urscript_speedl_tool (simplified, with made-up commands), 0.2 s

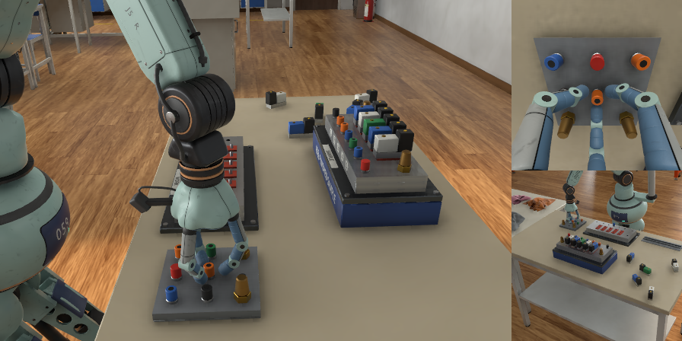R -78 437 563, 0 100 0, 48 0 88, 26, tips 0 -21 147, 18 11 147, -18 10 146. Base. Camera 1294, -1 44 90, 100 2 0

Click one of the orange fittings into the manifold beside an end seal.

speedl(in_tool([0.000, 0.000, 0.000, 0.00, 0.00, 0.00]), a=5)
rq_move(225)
set_thumb([0.000, 0.030, 0.000])
set_index([-0.021, -0.012, 0.000])
set_middle([0.018, -0.008, 0.008])
set_base([0.000, 0.000, 0.00])
